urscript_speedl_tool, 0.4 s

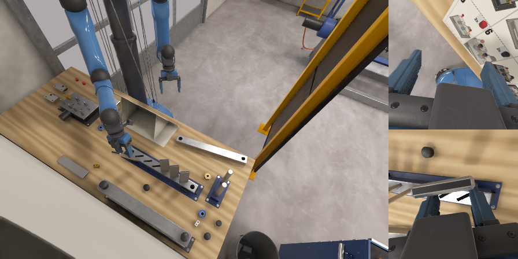R -265 876 404, 13 95 -29, -94 21 25, 47. L -69 842 812, 8 93 -37, -98 1 -18, 94. Base. Camera 1884, 7 84 54, 100 -9 0

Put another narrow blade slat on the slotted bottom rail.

speedl(in_tool([-0.072, -0.165, 0.026, -0.07, 0.33, -0.57]), a=5) # right
rq_move(163) # right
speedl(in_tool([0.000, 0.000, 0.000, 0.00, 0.00, 0.00]), a=5) # left
rq_move(0) # left
set_base([0.000, 0.000, 0.000])
